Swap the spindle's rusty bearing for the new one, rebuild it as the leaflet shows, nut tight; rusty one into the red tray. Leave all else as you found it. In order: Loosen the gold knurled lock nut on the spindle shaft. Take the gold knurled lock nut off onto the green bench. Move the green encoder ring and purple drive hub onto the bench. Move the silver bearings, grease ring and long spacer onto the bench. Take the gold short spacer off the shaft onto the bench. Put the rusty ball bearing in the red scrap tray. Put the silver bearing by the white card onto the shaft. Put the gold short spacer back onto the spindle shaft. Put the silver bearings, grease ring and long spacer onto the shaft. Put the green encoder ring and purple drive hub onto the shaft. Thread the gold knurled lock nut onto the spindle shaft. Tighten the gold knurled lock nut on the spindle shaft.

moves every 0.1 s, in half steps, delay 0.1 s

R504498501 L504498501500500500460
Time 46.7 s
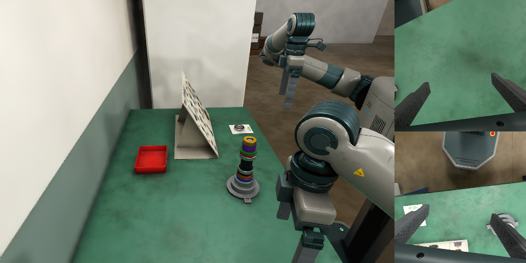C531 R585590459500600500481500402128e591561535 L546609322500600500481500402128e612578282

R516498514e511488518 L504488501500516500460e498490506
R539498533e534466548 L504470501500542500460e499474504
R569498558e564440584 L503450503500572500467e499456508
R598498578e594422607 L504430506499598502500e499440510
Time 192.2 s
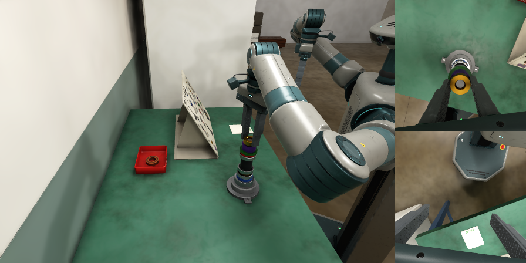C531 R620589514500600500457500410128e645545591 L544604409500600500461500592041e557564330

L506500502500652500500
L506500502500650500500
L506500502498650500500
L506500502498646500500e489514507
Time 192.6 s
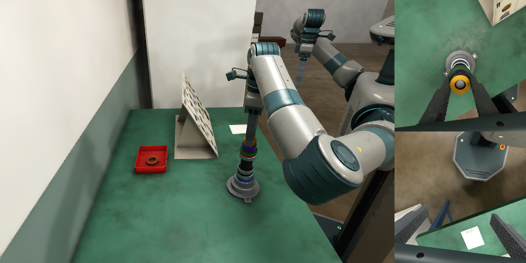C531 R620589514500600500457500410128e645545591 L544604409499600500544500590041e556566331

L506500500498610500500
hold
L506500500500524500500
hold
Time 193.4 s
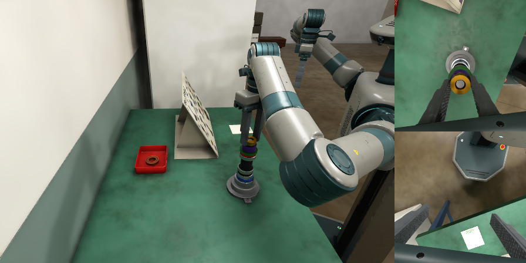C531 R620589514500600500457500410128e645545591 L544604409499600500586500550041e555568331

L506498502500388500500
L502496500500366500500e506484498
L502498500500354500500
L502498500500350500500
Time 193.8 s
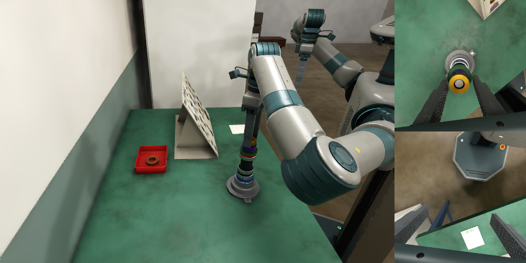C531 R620589514500600500457500410128e645545591 L545604409500600500542500591052e556567331

L502498500500348500500e508480497
L502498500502348500500
L502498500502348500500
L504498500500348500500
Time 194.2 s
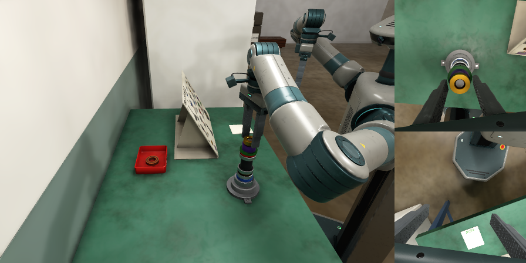C531 R620589514500600500457500410128e645545591 L545604409500600500459500591052e557564330

L502498500500350500500e506484500
L502498502500350500500
L502498500500348500500
L504498500500348500500e508480499
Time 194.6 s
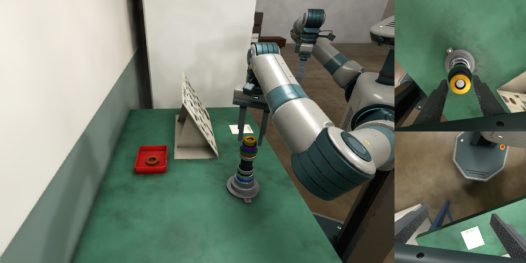C531 R620589514500600500457500410128e645545591 L545604409500600500404500530052e558562329

L504498500500348500500
L504498500500348500500
L504498500500348500500
L502498500502350500500e508484499
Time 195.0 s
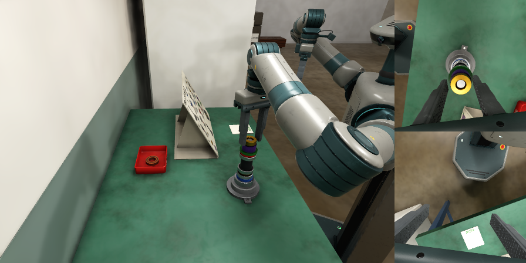C531 R620589514500600500457500410128e645545591 L545605410500600500415500447052e560559329

L502498500502350500500
L502498500502350500500
L504498500500348500500e508480503
L502498500500348500500
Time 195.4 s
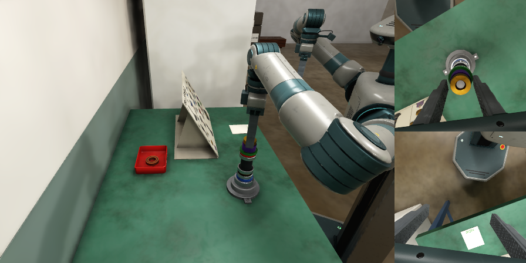C531 R620589514500600500457500410128e645545591 L544605409499600500484500401052e561557328

L502498502500348500500
L502496500500348500500e510478501
L502498500500354500500
L502496500500392500500
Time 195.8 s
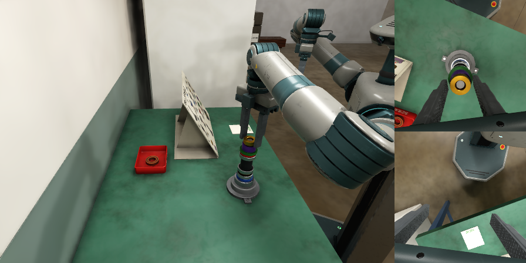C531 R620589514500600500457500410128e645545591 L544605409500600500564500423052e563554328

L504498500502438502500
hold
hold
L502498500
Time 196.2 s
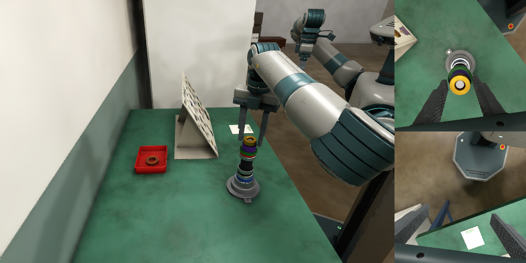C531 R620589514500600500457500410128e645545591 L544604409499600500588501452052e564552328

hold
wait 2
L500498502
hold
hold
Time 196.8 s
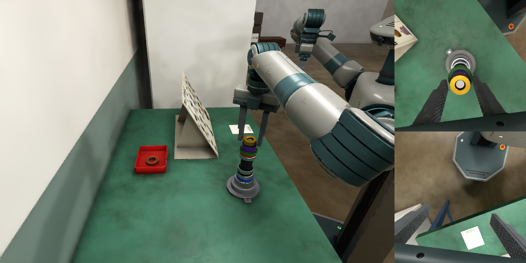C531 R620589514500600500457500410128e645545591 L544604409499600500588501452052e564552328

L502498500
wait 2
L504498500498536500460
L504498500498572500460
L502498500498612500460e490512505
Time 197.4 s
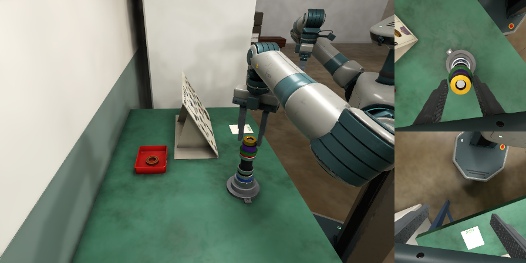C531 R620589514500600500457500410128e645545591 L544604409499600500586501449041e564552328

L502498500500634500500
L502498500500646500500
L502498500498650500500e487514507
L502498500498650500500
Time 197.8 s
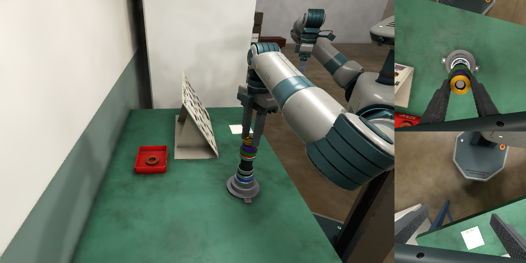C531 R620589514500600500457500410128e645545591 L544604409499600500535501406041e562555328

L502498502498650500500
L502498502498650500500e487514507
L502498502498652500500
L502498502498652500500
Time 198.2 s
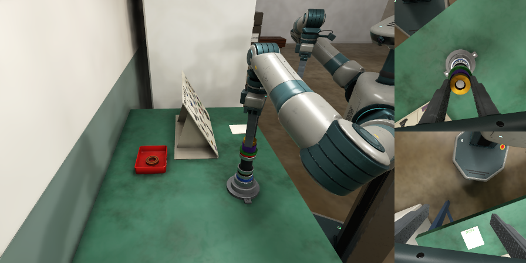C531 R620589514500600500457500410128e645545591 L544605409500600501453500412041e561558328

L502498502500652502500e489514507
L502498502500652502500
L502498502500652502500e494508504
L502498502500652502500
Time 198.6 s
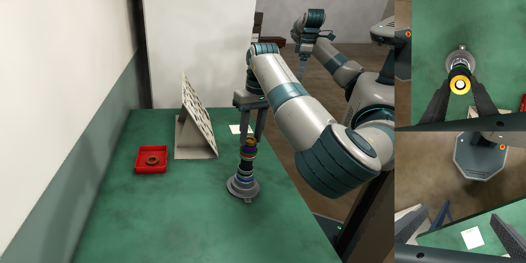C531 R620589514500600500457500410128e645545591 L545605409500600500403500478041e559560329

L502498502500652502500
L502498502500650502500
L502498502500650502500e489516507
L502498502500650500500
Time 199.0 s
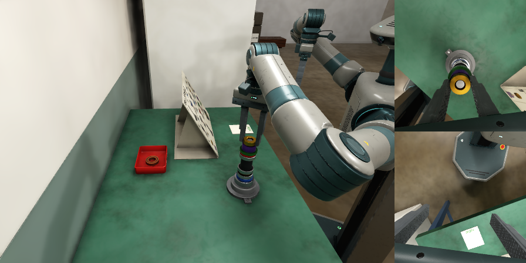C531 R620589514500600500457500410128e645545591 L545605409500600500419500559041e558563330

L504498502500652500500e492514503
L504498502500650500500
L504498502500636500500
L504498502500620500500e494510504
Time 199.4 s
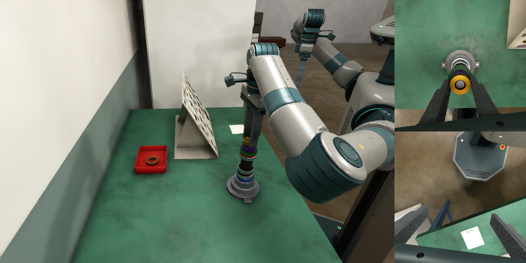C531 R620589514500600500457500410128e645545591 L544605409500600500491500600041e556565330

L502498502500600500500
L502498502500586500500
L502498502500574500500
L504498500500562500500
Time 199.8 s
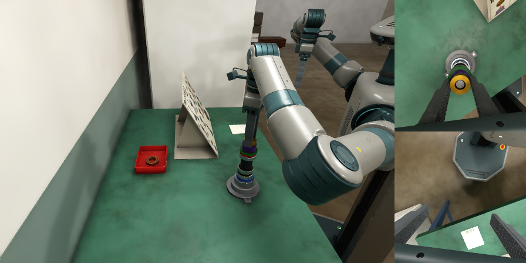C531 R620589514500600500457500410128e645545591 L544605409500600500549500587042e556567331

L504498500500540500500
hold
hold
hold
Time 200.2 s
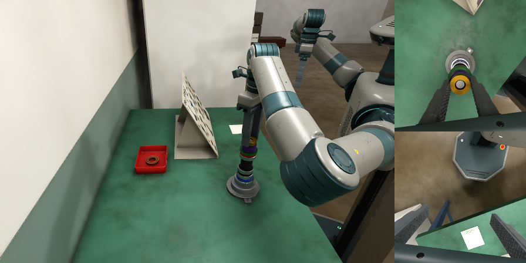C531 R620589514500600500457500410128e645545591 L544605409500600500570500571041e555568331

L502498500500502500500
L502498500500512500500
L504498500500522500500
L504498500500532500500
L504498500500538500500
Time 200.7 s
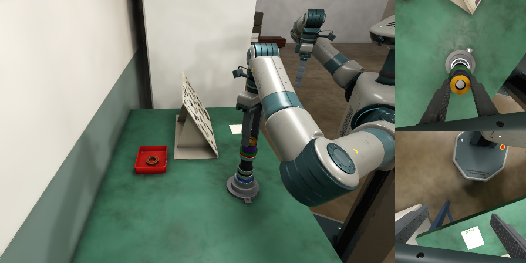C531 R620589514500600500457500410128e645545591 L544605409500600500573500569041e555568331

L504498500500530500500
hold
hold
hold
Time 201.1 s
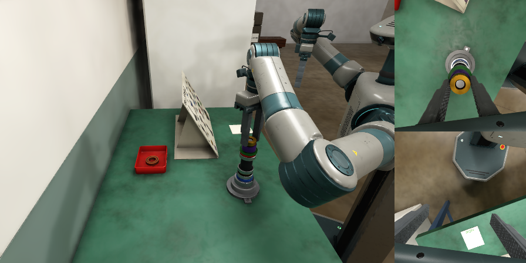C531 R620589514500600500457500410128e645545591 L544605409500600500582500557042e555569331

hold
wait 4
L504498502500504500540
L504496502500504500540
L504496502500504500540
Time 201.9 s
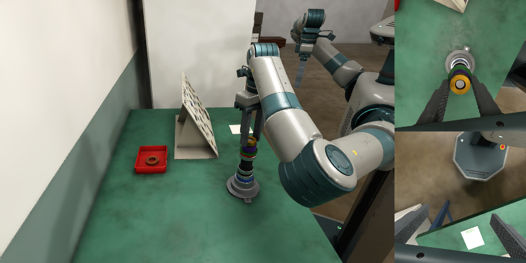C531 R620589514500600500457500410128e645545591 L544605409500600500583500556062e555569331

L502496500500502500523
hold
hold
L504484500e502488500
L504462500
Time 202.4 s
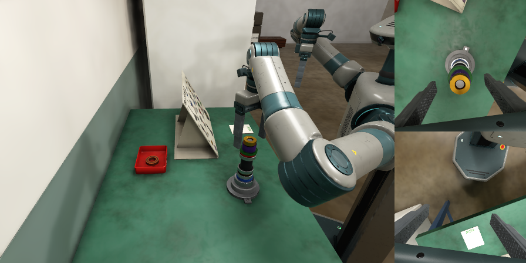C531 R620589514500600500457500410128e645545591 L544604409500600500584500555100e555569331

L508434495
L515414487
L530408472e521454494
L546414453e544444471
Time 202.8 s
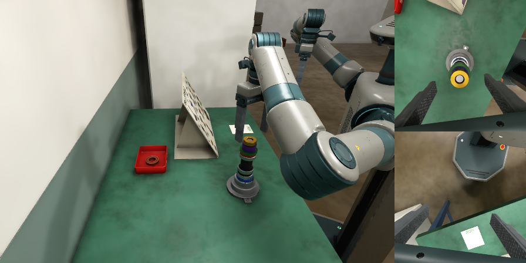C531 R620589514500600500457500410128e645545591 L545596408500600500584500555100e555565332

L556428444e559444456
L556446444e560456454
L543466459e545472465
L526484476
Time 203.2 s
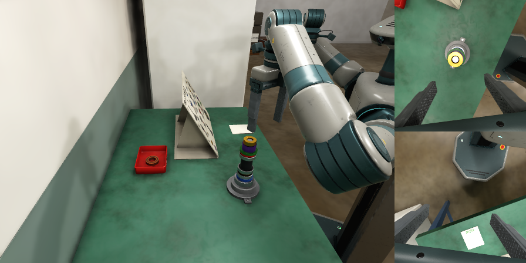C531 R620589514500600500457500410128e645545591 L551585401500600500584500555100e563556326

hold
L504498498
hold
hold
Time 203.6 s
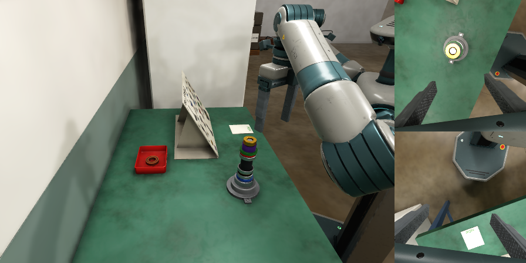C531 R620589514500600500457500410128e645545591 L555582397500600500584500555100e567555324

hold
hold
hold
hold
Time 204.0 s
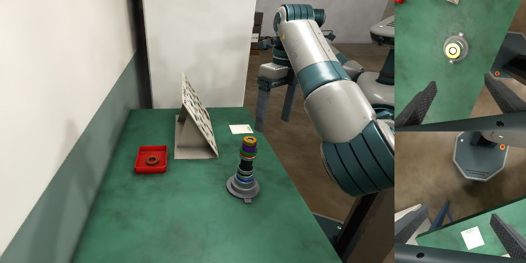C531 R620589514500600500457500410128e645545591 L555582397500600500584500555100e567555324

hold
hold
hold
hold
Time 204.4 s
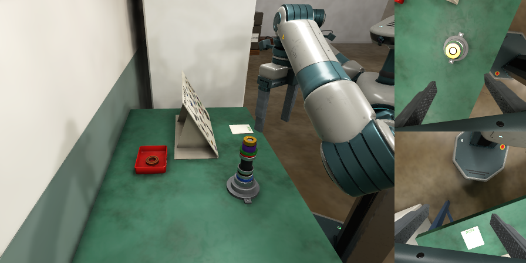C531 R620589514500600500457500410128e645545591 L555582397500600500584500555100e567555324

done
